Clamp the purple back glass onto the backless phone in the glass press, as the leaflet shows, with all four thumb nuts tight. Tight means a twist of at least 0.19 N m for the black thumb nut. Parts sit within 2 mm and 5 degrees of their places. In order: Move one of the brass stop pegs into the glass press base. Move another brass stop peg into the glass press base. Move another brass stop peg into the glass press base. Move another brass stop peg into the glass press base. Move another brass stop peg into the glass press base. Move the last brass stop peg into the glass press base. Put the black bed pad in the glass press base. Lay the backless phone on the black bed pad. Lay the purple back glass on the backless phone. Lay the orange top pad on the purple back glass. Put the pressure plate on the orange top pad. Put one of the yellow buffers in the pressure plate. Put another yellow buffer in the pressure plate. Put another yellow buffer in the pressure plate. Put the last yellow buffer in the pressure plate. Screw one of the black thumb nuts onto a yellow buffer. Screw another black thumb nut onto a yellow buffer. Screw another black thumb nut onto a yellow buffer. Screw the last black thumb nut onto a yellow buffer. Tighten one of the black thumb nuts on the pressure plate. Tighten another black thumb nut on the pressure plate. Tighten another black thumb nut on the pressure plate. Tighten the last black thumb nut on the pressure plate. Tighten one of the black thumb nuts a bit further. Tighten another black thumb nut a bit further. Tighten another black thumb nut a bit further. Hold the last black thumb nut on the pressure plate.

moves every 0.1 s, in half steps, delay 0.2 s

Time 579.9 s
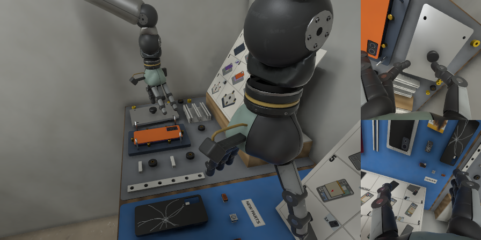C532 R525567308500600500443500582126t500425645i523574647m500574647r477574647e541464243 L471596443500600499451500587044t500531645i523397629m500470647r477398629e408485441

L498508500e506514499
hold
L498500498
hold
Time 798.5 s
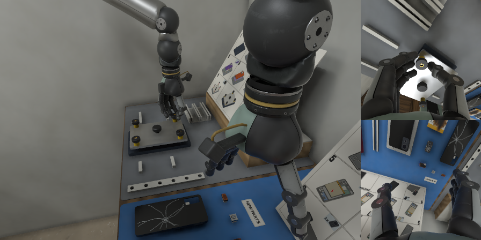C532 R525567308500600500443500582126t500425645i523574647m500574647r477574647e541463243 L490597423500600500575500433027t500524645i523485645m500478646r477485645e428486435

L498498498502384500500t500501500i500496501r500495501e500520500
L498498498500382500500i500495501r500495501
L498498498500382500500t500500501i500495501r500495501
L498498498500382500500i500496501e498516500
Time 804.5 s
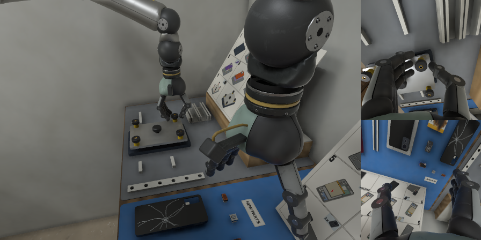C532 R526567308500600500443500582126t500425645i523574647m500574647r477574647e541463243 L490598423500600500600500498032t500526645i523478646m500476647r477478646e427491436

L500498498500382500500
L501498496500384500500
L500498498500380500500e498520500
L498498498500382500500
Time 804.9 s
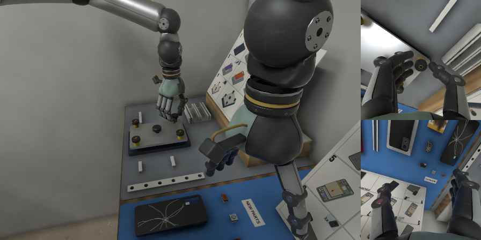C532 R525567308500600500443500582126t500425645i523574647m500574647r477574647e542463243 L491598423500600500565500576032t500526645i523476646m500476647r477476647e425494436

L500498500500382500500
L498500500500384500500
L498500498500384500500e500510498
L500498498500382500500e507496497
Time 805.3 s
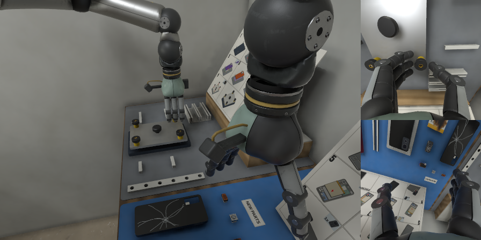C532 R525567308500600500443500582126t500425645i523574647m500574647r477574647e541463243 L491598423500600500482500598032t500526645i523476646m500476647r477476647e424499436

L500496500500384500500e509492498
L498498500500382500500
L498498500500382500500e502502498
L498498500500382500500e502498498
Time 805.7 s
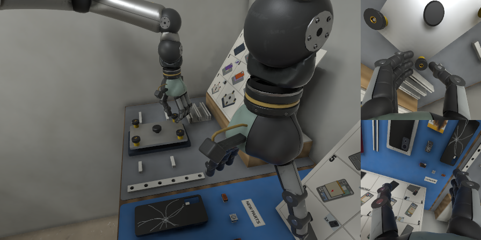C532 R525567308500600500443500582126t500425645i523574647m500574647r477574647e542463243 L491598423500600500418500558032t500526645i523476646m500476647r477476647e424500436

L498498500500382500500e509492498
L498500500500384500500t500499500i500501500m500501500r500502500
L500498500500382498500t500495500i500504500m500505500r500505500e502508498
L496498499500388500500
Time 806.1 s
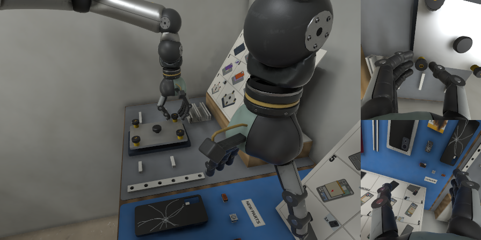C532 R525567308500600500443500582126t500425645i523574647m500574647r477574647e542463243 L491598423500600500407500463032t500526645i523476646m500476647r477476647e424499436

L496498499500426500500t500495500i500504500m500505500r500505500
L498500500500474500500t500501500i500505500m500505500r500506500
L500498500m500505500
Lt500498500i500499500m500501500r500501500
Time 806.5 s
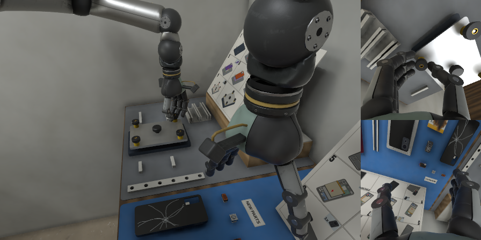C532 R525567308500600500443500582126t500425645i523574647m500574647r477574647e542463243 L490598423500600500449500414024t500523645i523480646m500481647r477481647e423502436

L498498498500506500500t500493498i500500499m500501499r500501499
L499498496500544500500t500491497i500501499m500502498r500501498
L501496496500590498500m500503499r500502499
L503494497500612498500t500493498i500502500m500505499e513478499
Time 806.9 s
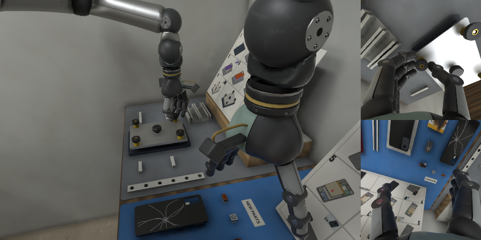C532 R525567308500600500443500582126t500425645i523574647m500574647r477574647e542463243 L491598423500600500445500417023t500523645i523482646m500482647r477484646e423502436

L502496498500616500500t500492498i500502500m500506499r500502500
L502496498500618500500t500491498i500502500m500507498
L500496498500616500500e513478497
L500496498500620500500i500502499r500501499
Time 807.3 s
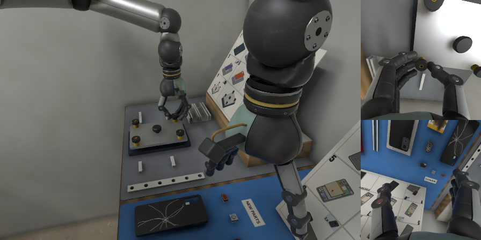C532 R525567308500600500443500582126t500425645i523574647m500574647r477574647e542463243 L491598423500600500403500474022t500522645i523484646m500482647r477486646e425498436

L501496496500620500500t500491497m500507498r500501500
L501496496500616500500t500490497e513478495
L501496496498616500500i500501500r500501500
L501496496498618500500
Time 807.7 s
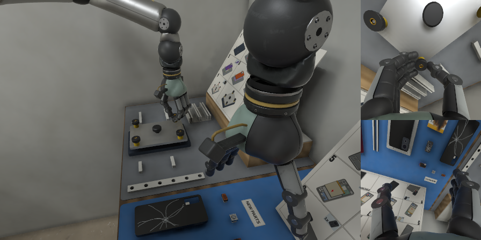C532 R525567308500600500443500582126t500425645i523574647m500574647r477574647e542463243 L491598422500600500425500567021t500521645i523486645m500482647r477488645e426494436

L501496496500618498500t500491497e514476493
L501496496500618498500m500508497
L499496496500616500500e519472490
L499496496500616500500t500491497m500509497r500501500
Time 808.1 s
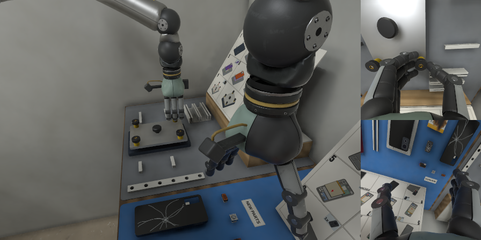C532 R525567308500600500443500582126t500425645i523574647m500574647r477574647e541463243 L491598422500600500505500600021t500520645i523487645m500481647r477488645e428489435

L500496498500620500500
L498496498500618500500
L498496498500618500500e511490494
L498498500500614500500
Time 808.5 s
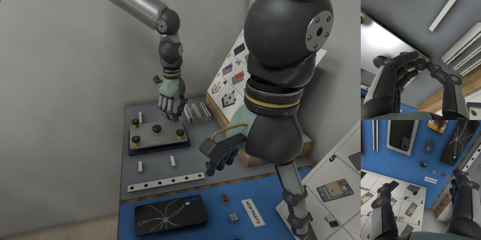C532 R526567308500600500443500582126t500425645i523574647m500574647r477574647e541464243 L491598422499600500581501559021t500520645i523487645m500481647r477489645e431483433

L498498500500614500500e505494497
L498496500500614498500e498506502
L498496500500616500500
L500498500500618500500e504504499
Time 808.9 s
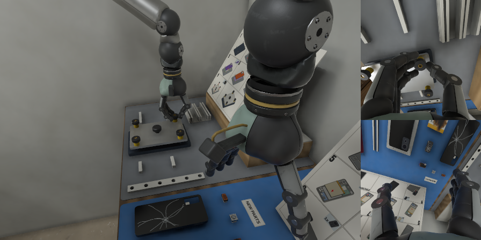C532 R525567308500600500443500582126t500425645i523574647m500574647r477574647e542463243 L491598422499600500597501478021t500519645i523487645m500480647r477489645e433481432

L500498500500618500500t500493498i500501500
L500496502500618498500t500497499m500504499e500502500
L500496502500612498500t500501500i500499500m500499500
L500498500500538500500r500499500
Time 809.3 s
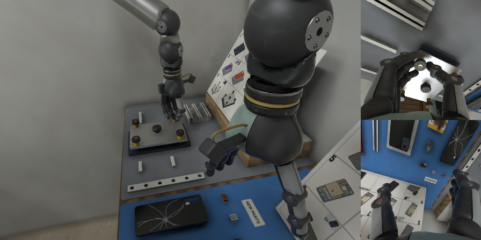C532 R525567308500600500443500582126t500425645i523574647m500574647r477574647e542463243 L491598422499600500554501416021t500519645i523487645m500480647r477489645e433481432

L500498500500444500500i500498500m500499500r500498500e488534510
L498498500500394500500t500501500i500498500m500499500
L496500499500382500500t500502500i500497500m500498500r500497500
L498498498500384500500t500506500i500493501m500496500r500493501
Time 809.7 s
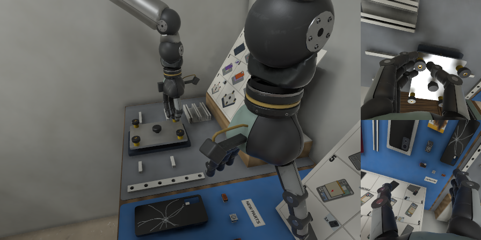C532 R526567308500600500443500582126t500425645i523574647m500574647r477574647e541463243 L491598422500600500542500409024t500521645i523486645m500479647r477488645e431483433

L497498497500384500500t500505500i500493501m500496499r500490501
L498498498500384500500t500503500i500493501m500498499r500491501
L498498498500382500500m500500499e500514502
L498498500500380500500m500501500
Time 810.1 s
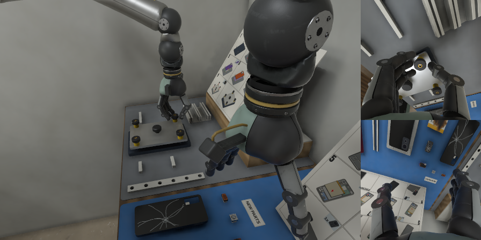C532 R525567308500600500443500582126t500425645i523574647m500574647r477574647e541463243 L491598422500600500596500474032t500525645i523480646m500475647r477481646e428490435

L498498498500384500500r500498500
L497500497500384500500
L498500498500386500500e498518500
L500498500500384500500
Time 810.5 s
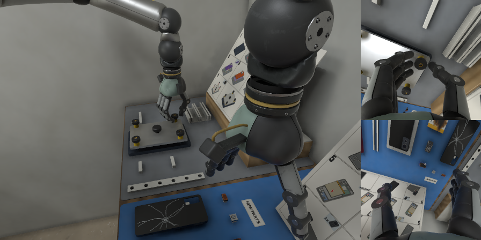C532 R526567308500600500443500582126t500425645i523574647m500574647r477574647e541464243 L491598422500600499586501550032t500526645i523477646m500476646r477477646e426494436

L500498500500382500500
L498500500500382500500
L500498498500384500500e507506497
L498498498500384500500e509496498
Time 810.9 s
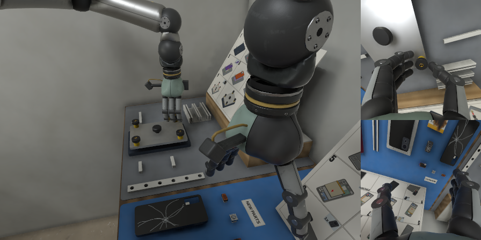C532 R525567308500600500443500582126t500425645i523574647m500574647r477574647e542463243 L491598422500600499505501600032t500526645i523477646m500476647r477476646e424499436

L500496498500382500500
L498498500500382500500e502508498
L498500502500382500500e509494498
L498500500500382500500
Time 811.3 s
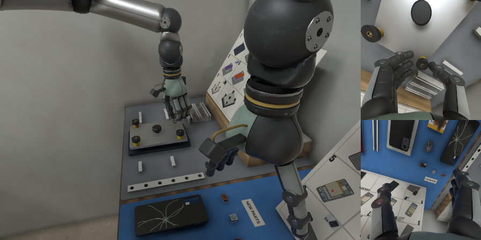C532 R525567308500600500443500582126t500425645i523574647m500574647r477574647e541463243 L491598422500600500426500568032t500526645i523477646m500476647r477476646e424500436

L498498500500384500500e502502498
L498498500500382500500e502500498
L500496498500382500500t500499500m500501500e507504497
L498498500500380500500t500495500i500503501m500504500r500504501
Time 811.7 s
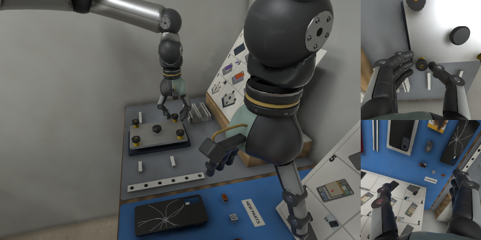C532 R525567308500600500443500582126t500425645i523574647m500574647r477574647e542463243 L491598422500600500400500497032t500526645i523477646m500476647r477476646e424500436

L498498500500386500500i500504501m500505500
L496500499500422500500t500498500m500505500r500504500
L498498500500470500500t500501500i500505500m500505500r500506500
L498498500i500505500m500505500r500506500
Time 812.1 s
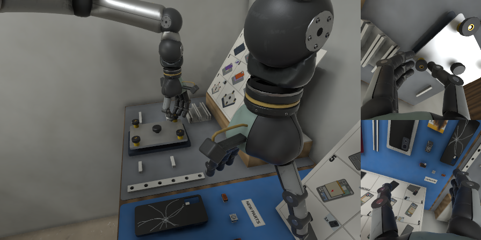C532 R525567308500600500443500582126t500425645i523574647m500574647r477574647e541463243 L491598422500600500445500417025t500523645i523479647m500479647r477479647e424503436

Lt500496498i500502499m500501499r500502499
L498498498500504500500t500491498i500502499m500502499r500502499
L497498497500540498500t500488496i500503498m500503498r500502498e502488500
L496498499500586498500t500490497m500505498
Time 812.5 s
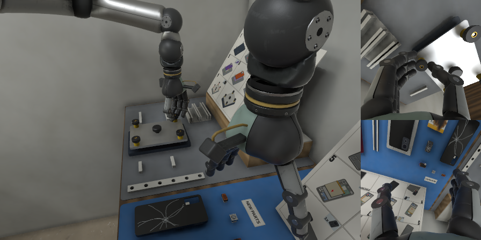C532 R526567308500600500443500582126t500425645i523574647m500574647r477574647e541463243 L491598423500600500450500414023t500523645i523483647m500482647r477484646e424503436

L498498502500610500500m500506498r500502499
L500498502502618500500t500492498m500507498e511480498
L500498502500618500500
L500498500500618500500
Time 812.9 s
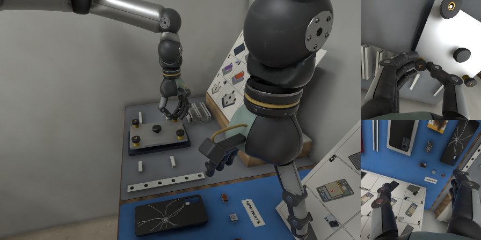C532 R525567308500600500443500582126t500425645i523574647m500574647r477574647e542463243 L491598422500600500408500461021t500520644i523486645m500481646r477485645e424501436

L500498500500618498500e511476498
L502498500500618498500
L502498500500618500500
L502498498500618500500
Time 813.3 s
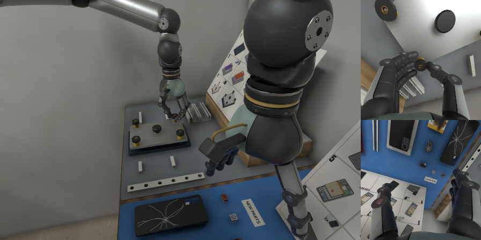C532 R525567308500600500443500582126t500425645i523574647m500574647r477574647e542463243 L490598422500600500412500547021t500520645i523486645m500481646r477486645e425496436

L502498498500620500500e517478496
L501498496500620500500
L501498496500618498500e516474491
L501498496498620500500
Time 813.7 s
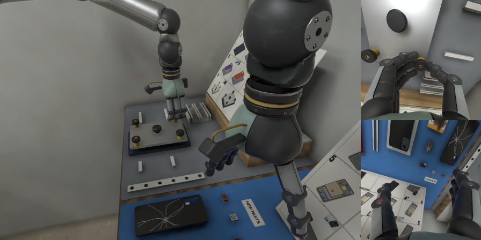C532 R525567308500600500443500582126t500425645i523574647m500574647r477574647e542463243 L490598422500600500480500598021t500519645i523486645m500481646r477486645e427491436

L501500496498618500500
L501498496500618500500
L499498496500618500500e519470488
L499498496500618500500
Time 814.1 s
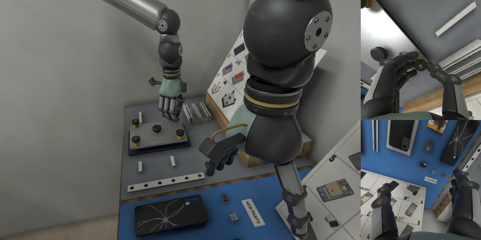C532 R525567308500600500443500582126t500425645i523574647m500574647r477574647e542463244 L490599423499600499554501584021t500519645i523486645m500481646r477486645e429486435

L499498496500618500500i500501500m500508498r500501500e507490495
L497500497498618500500e504502499
L497500497498620500500e504506499
L497500497500618500500e502510500
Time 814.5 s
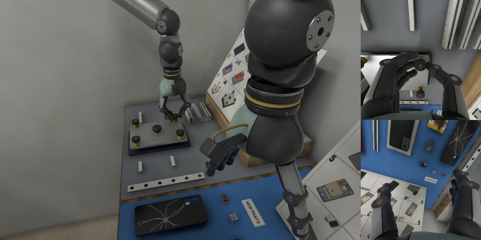C532 R526567308500600500443500582126t500425645i523574647m500574647r477574647e541463243 L491598423499600500600501500021t500519645i523486645m500480647r477486645e432481433

L497500497500618500500
L496500499500618500500t500493498i500501500m500507498r500501500e502498498
L496500499500618500500t500497499m500503499
L496500499500612500500t500501500i500499500m500499500r500499500
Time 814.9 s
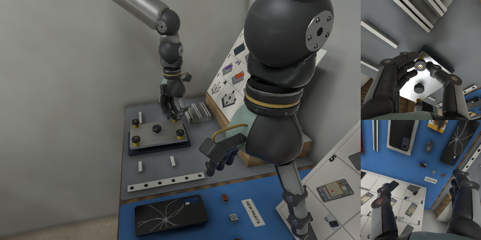C532 R526567308500600500443500582126t500425645i523574647m500574647r477574647e542463243 L491598423500600500563500422021t500519645i523487645m500481647r477486645e432481433

L496500499500542500500e497514503
L496500501500452500500t500501500i500498500m500499500r500498500
L496500501500406500500t500501500i500498500m500499500r500498500
L498498502500394500500t500503500i500497500m500498500r500497500
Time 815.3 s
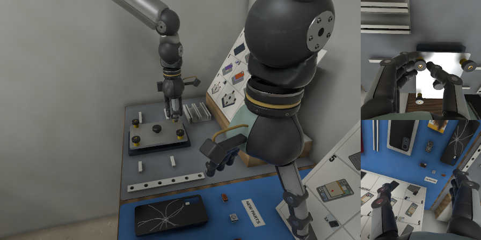C532 R526567308500600500443500582126t500425645i523574647m500574647r477574647e541463243 L491599422500600500520500402023t500520645i523486645m500479647r477486645e432481433

L498498500500394500500t500504500i500495500m500496500r500495500
L498498500502394500500t500504499m500497500
L498498498500394500500
L498500498500392500500t500499500i500498502m500502500r500498502
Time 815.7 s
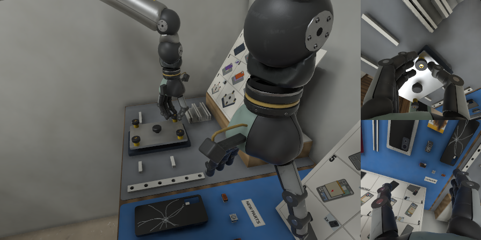C532 R525567308500600500443500582126t500425645i523574647m500574647r477574647e541463243 L490599423499600500583500444029t500524645i523483645m500477647r477483645e429487435

L497500497500394500500t500496501i500501502m500506500r500502502
L498498498500396500500t500493500i500502501e500514500
L500498500500430500500t500496500i500504500m500506500r500505500
L498500498500472500500i500504500m500505500
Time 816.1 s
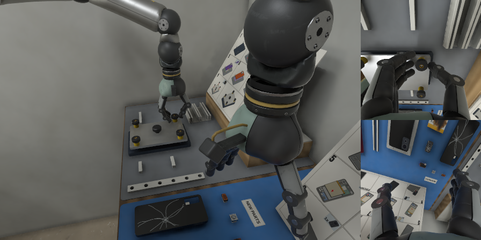C532 R525567308500600500443500582126t500425645i523574647m500574647r477574647e541463243 L490599422500600499598501521027t500524645i523481647m500479647r477481647e426493436

Lt500497499i500501499m500502499r500502499
L498498500t500493498i500502499m500503498r500502499
L498498500500504500500t500490497i500503499m500504498r500503499
L498498500502536500500t500491497m500505498
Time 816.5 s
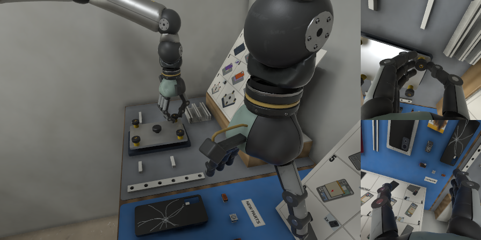C532 R525567308500600500443500582126t500425645i523574647m500574647r477574647e542463244 L490599422500600499591501542022t500522645i523484646m500481647r477485646e426493436

L498498502502578498500t500491497i500503499m500507498r500503499
L496496499500602498500r500503499
L496496499500608500500
L498498502500606500500i500501500e516474493
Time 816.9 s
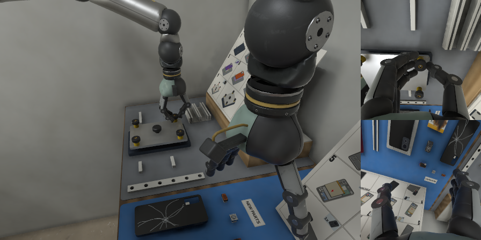C532 R526567308500600500443500582126t500425645i523574647m500574647r477574647e542463244 L491599423500600500600500505021t500519644i523487645m500481647r477487645e427492436

L498498502500606500500
L498496502500606500500
L498496502500606500500t500493498m500506499
L498498502500606498500t500497499m500503499
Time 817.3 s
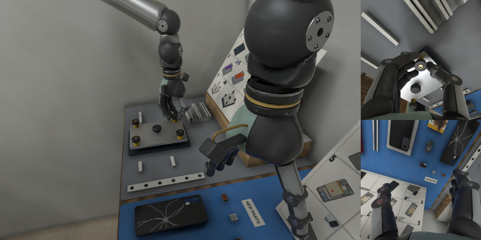C532 R526567308500600500443500582126t500425645i523574647m500574647r477574647e542463243 L491599423500600500573500432020t500519644i523488645m500481647r477489645e429487435

L497498503500602498500t500501500m500499500
L497496503500532500500i500499500r500499500
L498498502500442500500i500498500r500498500
L498498502500394500500t500500499i500497500m500498500
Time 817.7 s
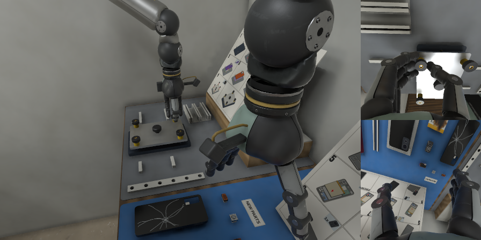C532 R526567308500600500443500582126t500425645i523574647m500574647r477574647e542463243 L491599423500600500513500401022t500521645i523488645m500481647r477489645e431482434

L498498500500382500500t500501499i500496500m500497500r500497500e495522503
L498498500500382500500t500504500i500493501m500495500r500493501
L498498500500384500500t500505500i500492501m500496500r500490501
L498500498500382500500t500504500i500493501m500498500r500491501
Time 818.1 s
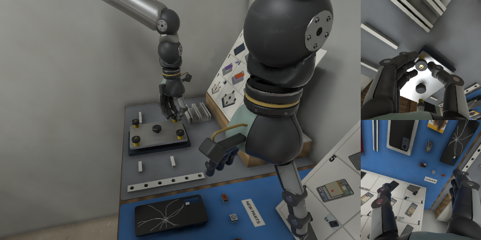C532 R525567308500600500443500582126t500425645i523574647m500574647r477574647e542463244 L490599423500600500576500435026t500523644i523485645m500479647r477487645e429486435

L499500496500382500500t500501500i500495501r500494501
L498498498502382500500
L498496498502384500500e496516499
L498498498500382500500i500499500r500499500
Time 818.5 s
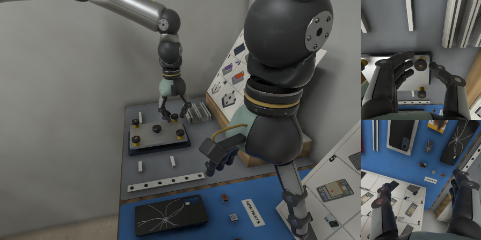C532 R525567308500600500443500582126t500425645i523574647m500574647r477574647e542463244 L490599423500600500598500518033t500527645i523478646m500476647r477477646e426492436

L498498498500380500500
L498500500500382500500
L500498498500382500500
L500498498500384500500e500514498
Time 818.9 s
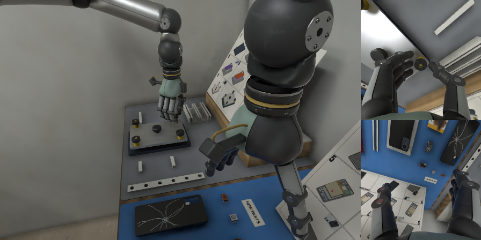C532 R525567308500600500443500582126t500425645i523574647m500574647r477574647e542462244 L491598423500600500558500582032t500526645i523477646m500476647r477477646e425496436

L500498500500382500500e509496498
L498500500500382500500
L500498500500382500500e500508498
L498500502500382500500e504498499
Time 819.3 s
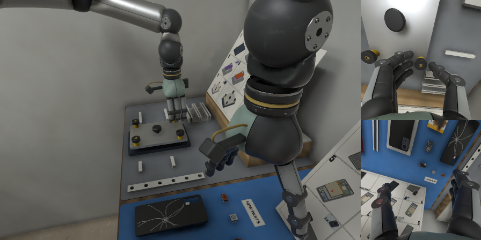C532 R525567308500600500443500582126t500425645i523574647m500574647r477574647e542463244 L491599423500600500463500593032t500526645i523476646m500476647r477476646e425499436

L500498500500382500500
L498498500500382500500e504498499
L496498499500382500500
L498496500500384500500e502504498
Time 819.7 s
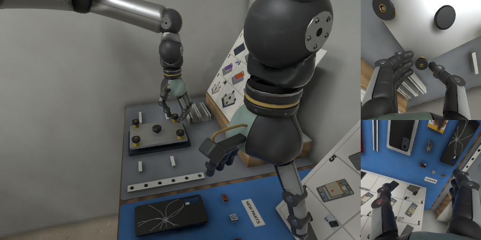C532 R525567308500600500443500582126t500425645i523574647m500574647r477574647e542463244 L491599423500600500404500529032t500526645i523476646m500476647r477476646e424500436

L498498500500380500500i500501500m500502500e502500498
L500498500500382500500t500496500i500504500m500505500r500504500
L496500499500388500500t500493500i500505500m500506500e498512500
L496498499500422500500t500496500m500506500r500504500
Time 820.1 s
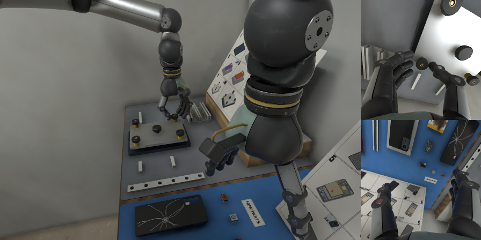C532 R525567308500600500443500582126t500425645i523574647m500574647r477574647e542462244 L491598423500600500417500444032t500526645i523477646m500476647r477476646e424500436

L498496498500470500500t500502500i500505500m500506500r500504500
L500498498i500505500r500504500
Lm500501500r500504500
L498500498500504500500t500495499i500500499m500502499r500500499
